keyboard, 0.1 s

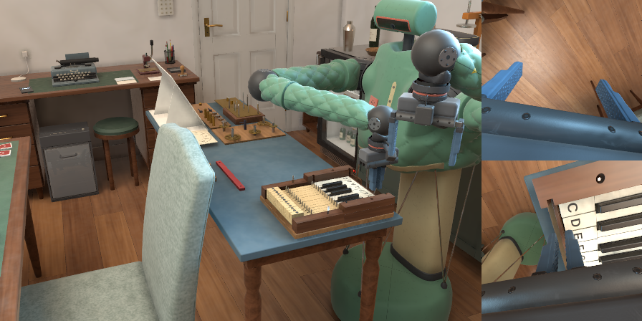R 399 662 1337, 0 100 0, -94 0 -35, 12. L 368 392 934, 0 100 0, 87 0 -49, 110. Camera 1557, -1 39 92, 100 2 0

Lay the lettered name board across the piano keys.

R> a10 r19 w4 e1 z12
